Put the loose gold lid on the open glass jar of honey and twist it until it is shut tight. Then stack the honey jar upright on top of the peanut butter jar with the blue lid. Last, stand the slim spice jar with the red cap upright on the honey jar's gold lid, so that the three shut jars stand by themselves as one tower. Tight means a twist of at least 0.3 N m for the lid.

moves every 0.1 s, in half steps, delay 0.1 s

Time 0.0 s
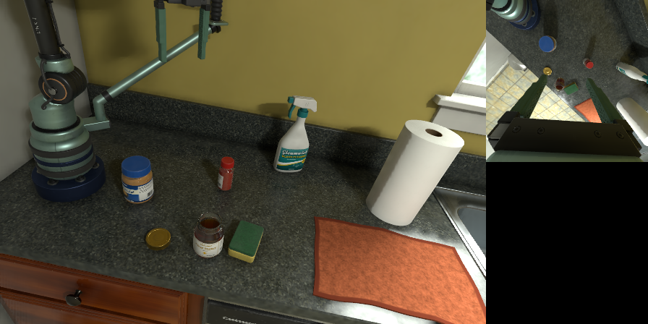C535 R473549409500600500579500561080

hold
R500504498500496500500
R499510494500488500500
R499518488500478500500
R499524484500470500500
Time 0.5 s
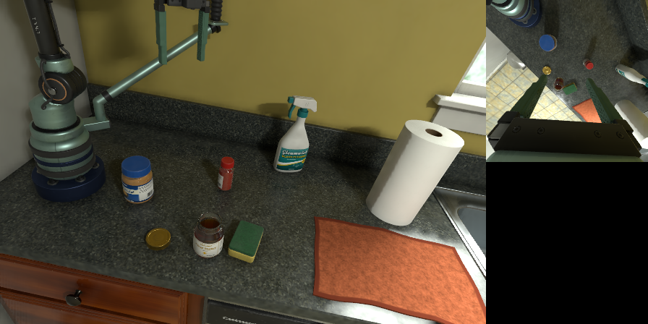C535 R473551408500600500574500568080

R498526482500466500500
R498528480500464500500
R496528478500464500500
R496528478500464500500
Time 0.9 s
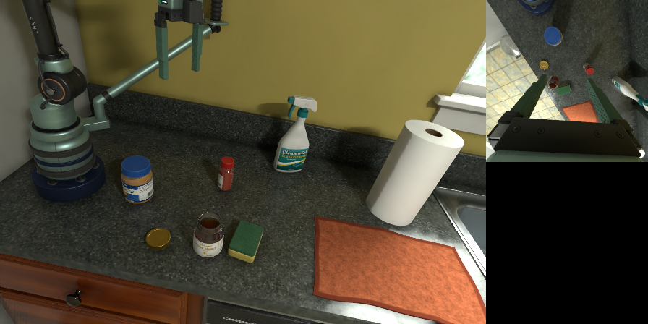C535 R472557404500600500554500584080

R496528480500464500500
R498528480500464500500
R498528480500464500500
R498528480500464500500
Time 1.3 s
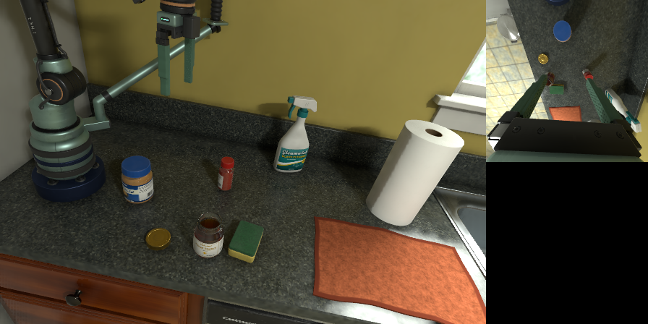C535 R472563400500600500529500596080

R500528480500464500500
R498528480500466500500
R498530480500466500500
R498530478500464500500
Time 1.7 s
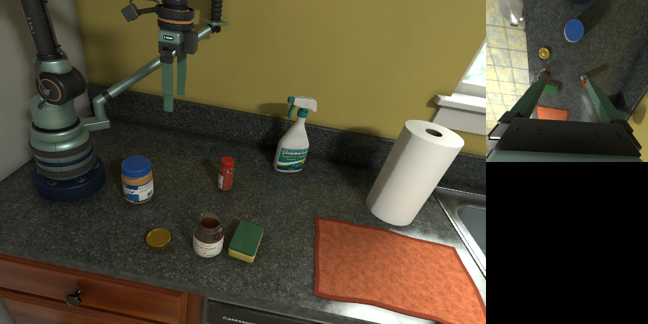C535 R471569395500600500503500600080

R498530478500464500500
R496530480500464500500
R496528480500464500500
R496528480500464500500
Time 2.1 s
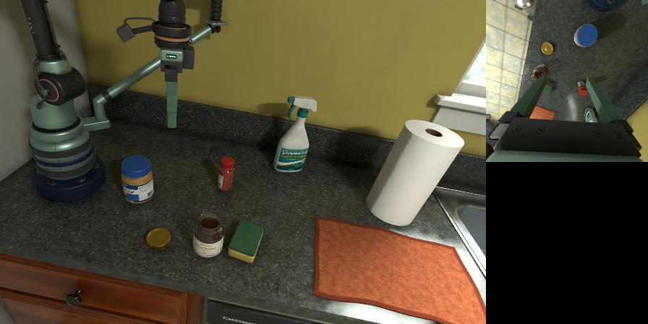C535 R470576391500600500476500597080

R498530480500464500500
R498530480500464500500
R498528480500464498500
R498530480500464498500
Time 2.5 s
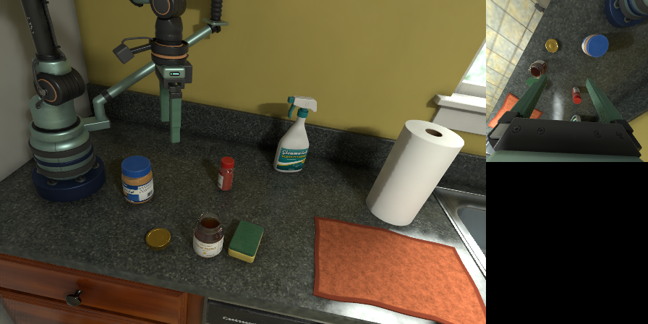C535 R470582387500600500451500587080

R498530478500464500500
R498530478500464500500
R500524482500470500500
R501518488500478500500
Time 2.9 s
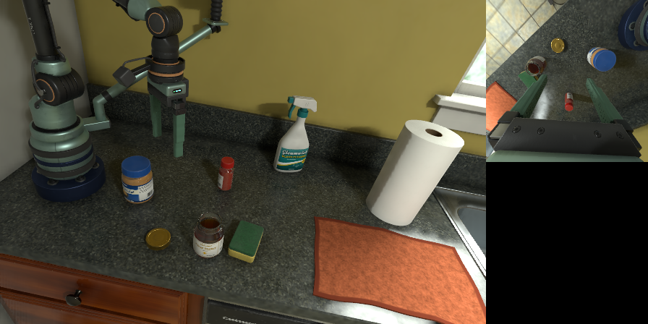C535 R469588383500600500430500572080

R499510492500486500500
hold
hold
R500502500500498500500
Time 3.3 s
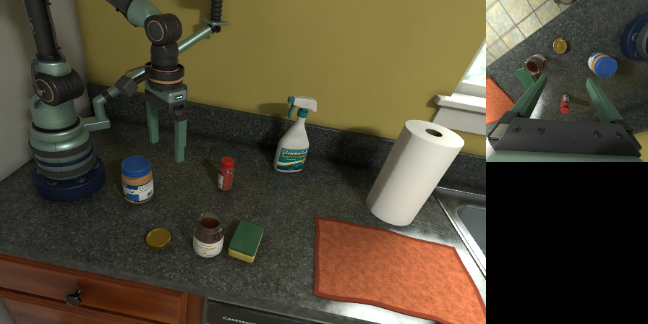C535 R469590382500600500426500567080

R500508498500492500500
R500514496500484500500
R499522492500474500500
R497528488500466500500
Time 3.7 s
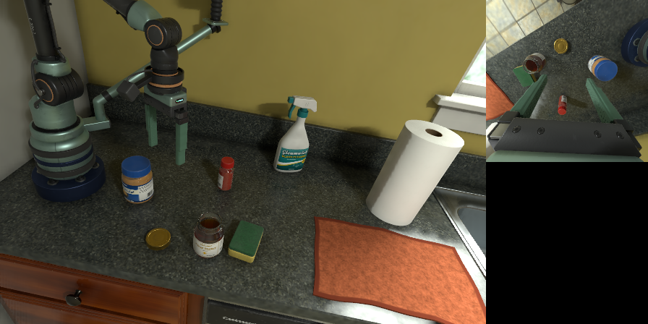C535 R469593381500600500418500558080

R497532488500464500500
R497532488500464500500
R497532488500464498500
R499532488500462498500
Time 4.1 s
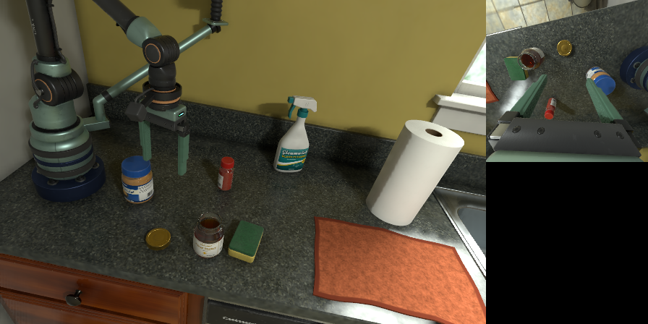C535 R468600378500600500406500534080

R499532488500462500500
R497532488500464500500
R497532488500464500500
R497532488500464500500
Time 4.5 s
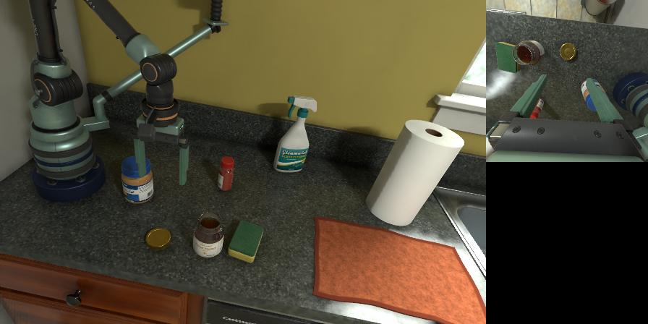C535 R467607376500600500400500506080

R497532488500464500500
R497532488500462500500
R497532488500462500500
R499534488500462498500
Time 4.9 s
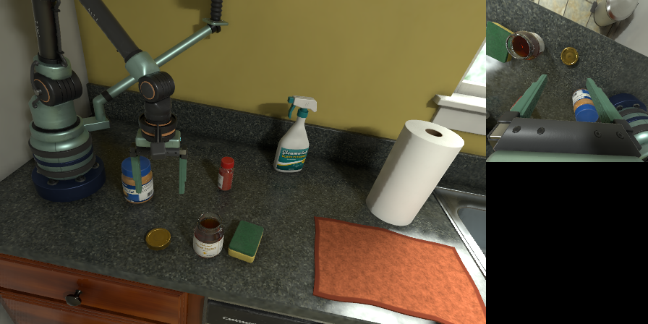C535 R466614373499600501402500478080

R499534488500464498500
R499532488500464500500
R497532488500462500500
R497532488500462500500
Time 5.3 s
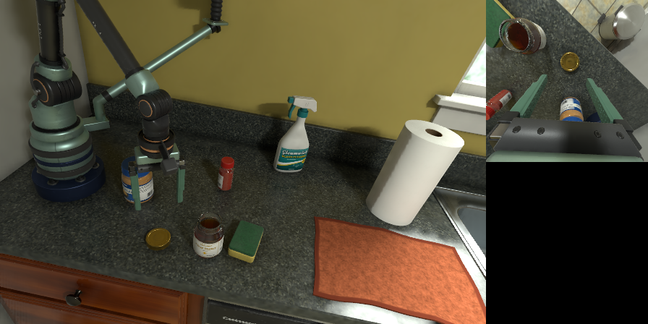C535 R466621370500600500412500452080

R495532488500464500500
R497530488500464500500
R499524492500470500500
R499518494500480498500
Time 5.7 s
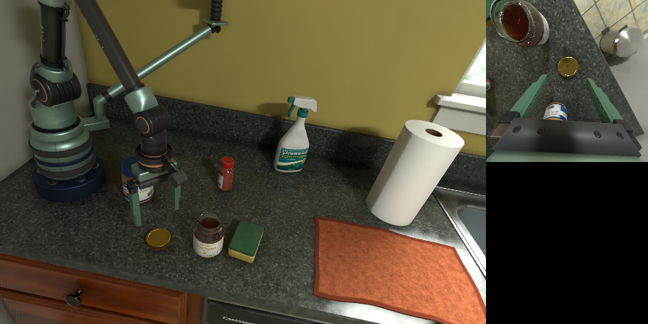C535 R465627368499600501427500431080

R500510496500490498500
R500502498500496500500
hold
hold
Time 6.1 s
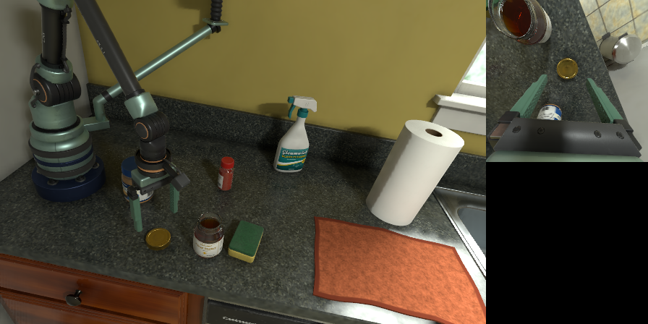C535 R465628367500600500431500428080

R500508500
R502518500500500500496
R500528498
R500534498
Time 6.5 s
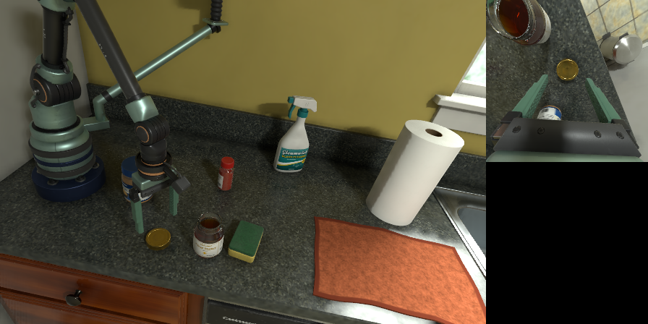C535 R465632367500600500431500428076

R500538498
R502538496500500500496
R502538496
R502536498
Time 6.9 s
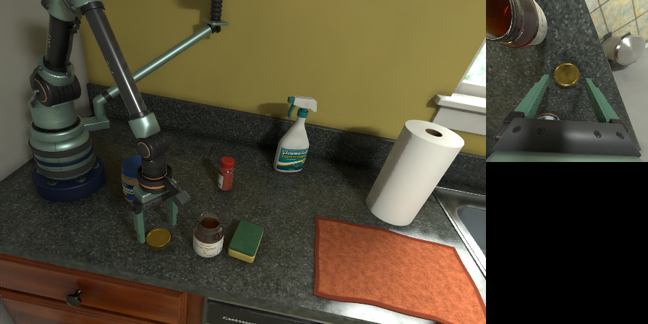C535 R465640366499600501431500428072

R502530500
R502520500
R500512500
R500504498500500498503
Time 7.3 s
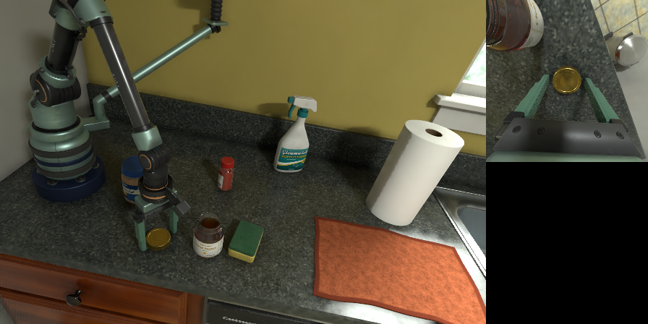C535 R465645366499600500431500428072

hold
R500498500
R500498500500500500495
R500500500
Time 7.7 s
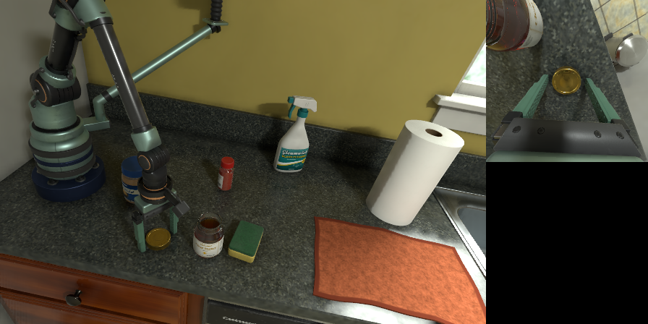C535 R465645366500600500431500428075

hold
hold
hold
R500502502500500500494
